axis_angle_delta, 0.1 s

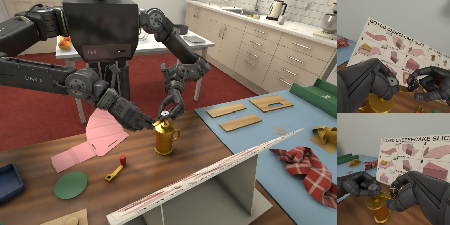R 524 71 958, -23 67 -71, 94 33 0, 26, tips 13 21 105, 20 58 106, 5 61 106, -8 34 56, -18 33 51. L 521 121 951, 43 -80 -42, -88 -47 0, 0, tips 13 -28 102, 15 -39 102, 5 -40 52, -9 -36 47, -18 -35 42. Base. Camera 957 -39 1316, -74 30 -59, 33 94 7

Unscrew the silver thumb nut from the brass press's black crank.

right position: -0.1 0.0 0.0; gripper: 2.2; thumb: -0.1 0.0 0.0; index: 0.0 -0.2 0.0; middle: 0.0 -0.7 -0.2; ring: 0.0 0.1 0.0; little: 0.0 0.1 0.0
left position: 0.4 0.3 0.0; rotation: -0.02 0.01 1.00 13.0; thumb: 0.6 -3.7 -2.3; index: 0.7 2.9 -2.2; middle: 0.0 0.1 0.1; ring: 0.0 0.1 0.0; little: 0.0 0.0 0.0
base: 0.0 0.0 0.0
